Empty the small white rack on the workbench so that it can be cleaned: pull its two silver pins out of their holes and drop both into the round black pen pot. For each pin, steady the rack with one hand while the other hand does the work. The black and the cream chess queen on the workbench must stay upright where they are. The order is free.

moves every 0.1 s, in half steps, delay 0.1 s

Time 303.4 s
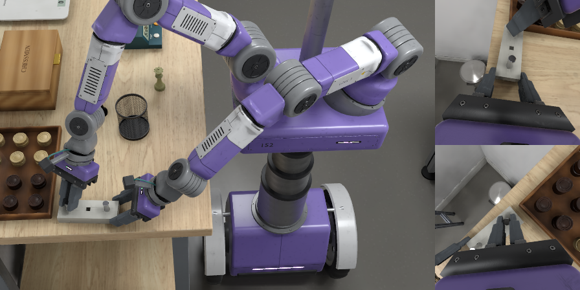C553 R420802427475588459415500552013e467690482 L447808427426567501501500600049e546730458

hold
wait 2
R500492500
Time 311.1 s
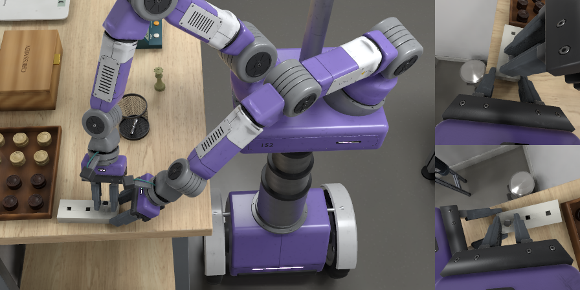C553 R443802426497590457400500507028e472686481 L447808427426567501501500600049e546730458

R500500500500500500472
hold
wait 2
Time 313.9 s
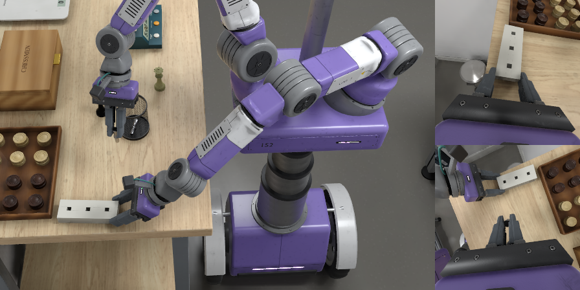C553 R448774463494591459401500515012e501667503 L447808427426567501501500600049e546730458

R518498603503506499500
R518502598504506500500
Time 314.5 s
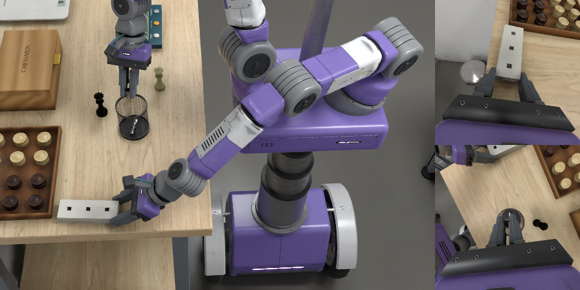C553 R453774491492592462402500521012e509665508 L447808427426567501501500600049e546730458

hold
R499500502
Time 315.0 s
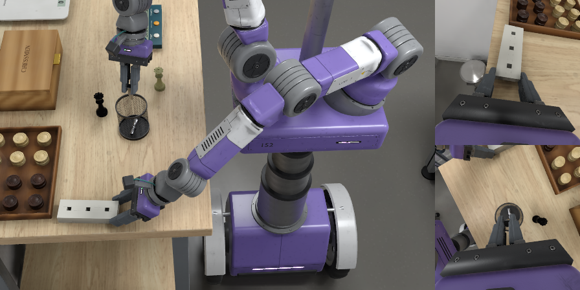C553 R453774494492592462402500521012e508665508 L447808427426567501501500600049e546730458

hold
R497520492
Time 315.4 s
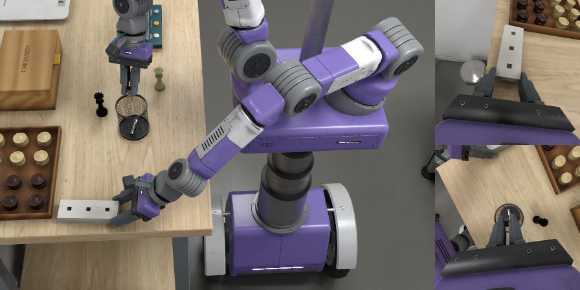C553 R453777492492592462402500521012e507666508 L447808427426567501501500600049e546730458

R496550487
R499538493
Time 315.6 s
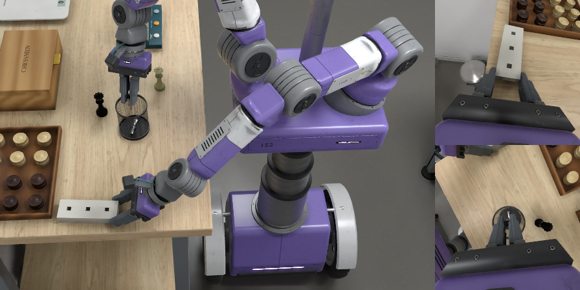C553 R453783490492592462402501521012e501667506 L447808427426567501501500600049e546730458

R501524498502500501516
R500512500
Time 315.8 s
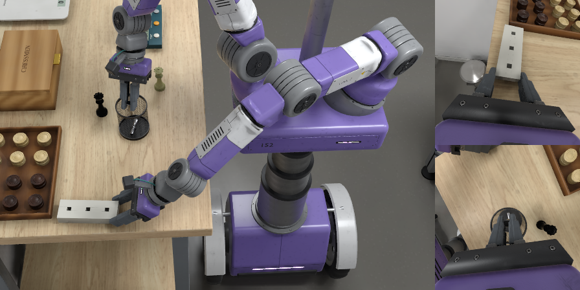C553 R452787490492592462402500521012e496669504 L447808427426567501501500600049e546730458

hold
hold
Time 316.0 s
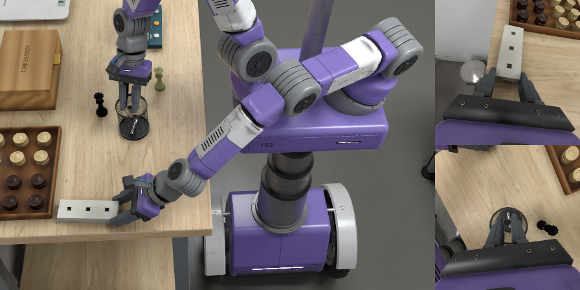C553 R452788490492592463402500521026e495669503 L447808427426567501501500600049e546730458

hold
hold
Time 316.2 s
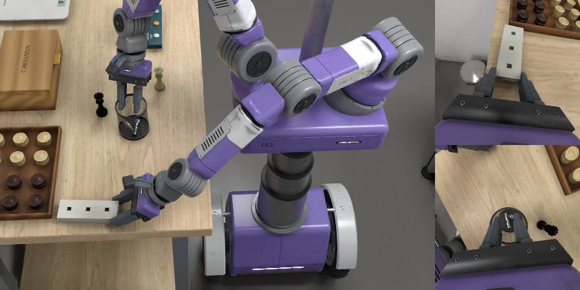C553 R452788490492592463402500521028e495669503 L447808427426567501501500600049e546730458

hold
hold
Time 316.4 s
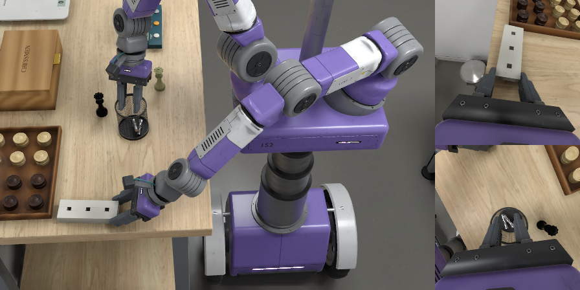C553 R452788490492592463402500521028e495669503 L447808427426567501501500600049e546730458

hold
hold
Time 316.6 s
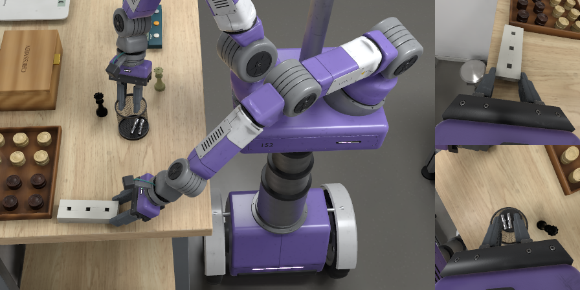C553 R452788490492592463402500521028e495669503 L447808427426567501501500600049e546730458

hold
R500476500 L500500500500500500527
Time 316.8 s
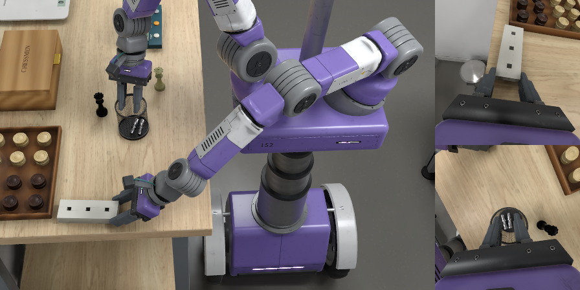C553 R452788490492592463402500521028e495669503 L447808427426567501501500600049e546730458

R500448500
R501426507
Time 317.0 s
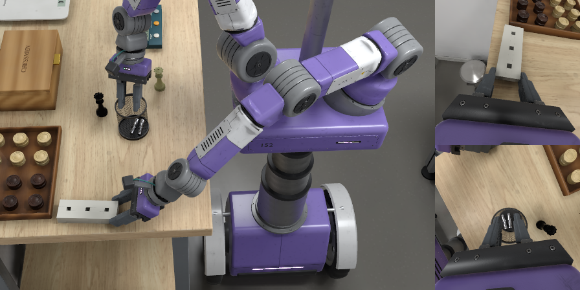C553 R452783490492592463402500521028e500667506 L447808427426567501501500600049e546730458

R500414513498500499540e579484517
R497408523498500499540e574488508
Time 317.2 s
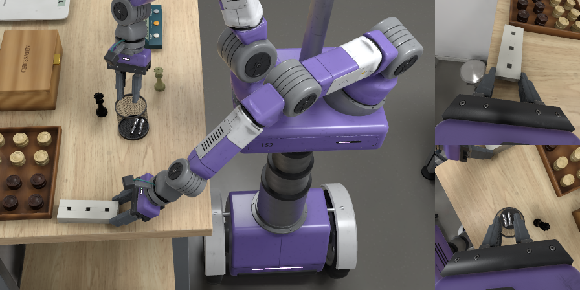C553 R452776491492592463402500521028e505666508 L447808427426567501501500600055e546730458

R497408532500500500540e564492505 L500500500
R496420538500500500536
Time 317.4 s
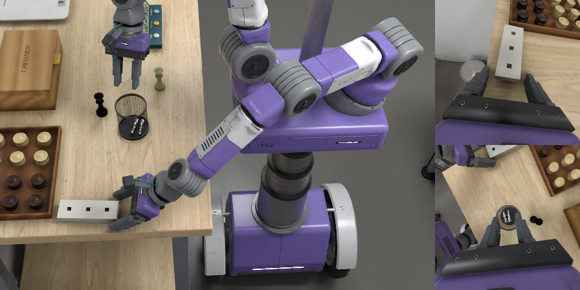C553 R452766494491592462402500521041e513665509 L447808427426567501501500600076e546730458

R496438540 L502496501
R497460532 L506482501
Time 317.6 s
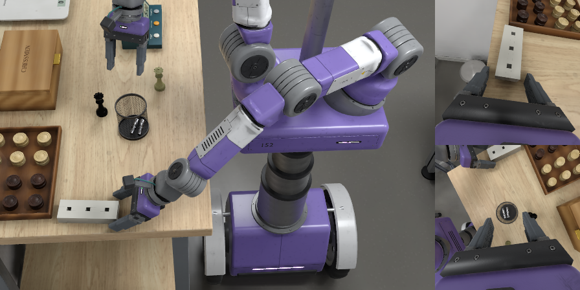C553 R452758498491592463402500522069e519664509 L447808427426567501501500600076e546730458

R498476521 L512458499
R499488511 L523430498
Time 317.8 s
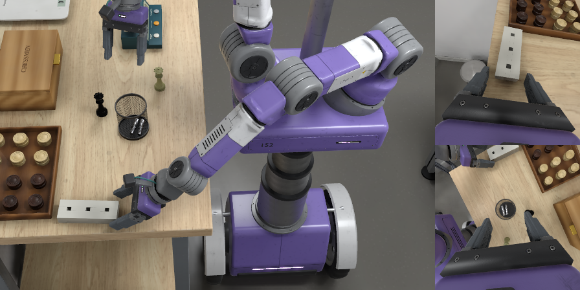C553 R451754501491592462402500522070e521664509 L448805427426567501501500600076e546728458

L534410499
L543406499
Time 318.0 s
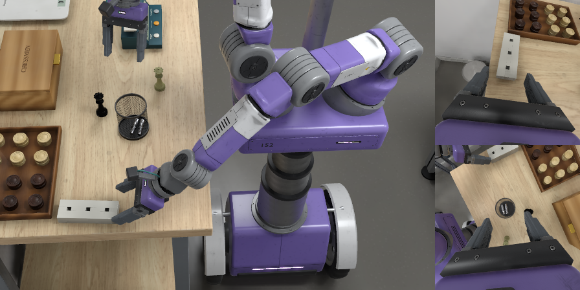C553 R451753502492592462402500521070e521664509 L452795427426567501501500600076e551716458

L547416499
L538440499e530440513
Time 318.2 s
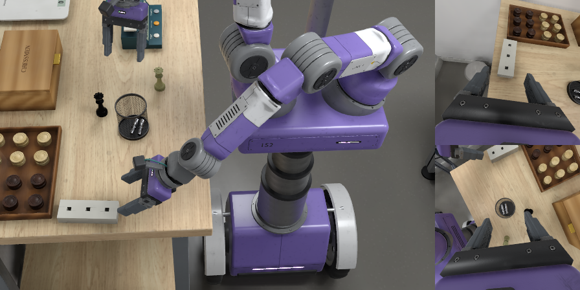C553 R451753502492592462402500521070e521664509 L455787427426567501501500600076e553711459

L527466500
L513488502
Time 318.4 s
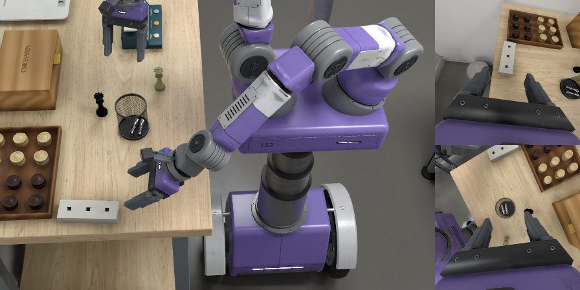C553 R451753502492592462402500521070e521664509 L459782427426567501501500600076e557704460

hold
L500500500
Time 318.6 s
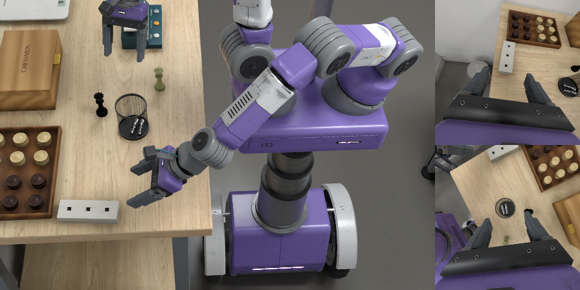C553 R451753502492592462402500521070e521664509 L460781427426567501501500600076e558702460

hold
hold
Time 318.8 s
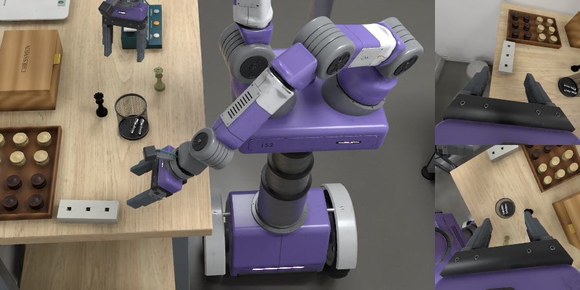C553 R451753502492592462402500521070e521664509 L460781427426567501501500600076e558702460

hold
hold
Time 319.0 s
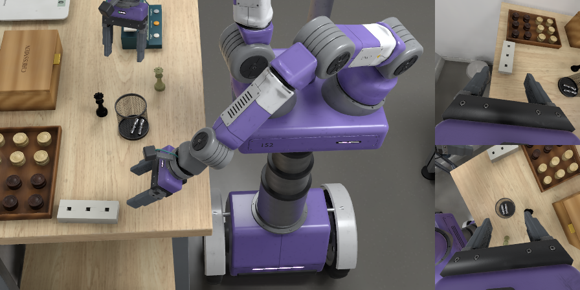C553 R451753502492592462402500521070e521664509 L460781427426567501501500600076e558702460

hold
hold
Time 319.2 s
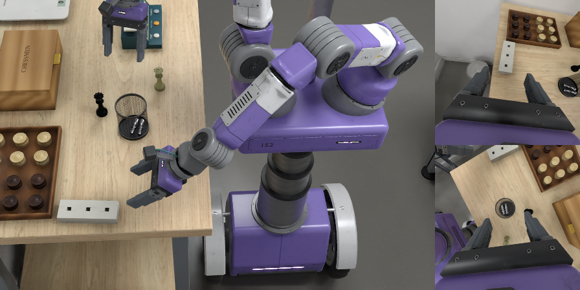C553 R451753502492592462402500521070e521664509 L460781427426567501501500600076e558702460

done
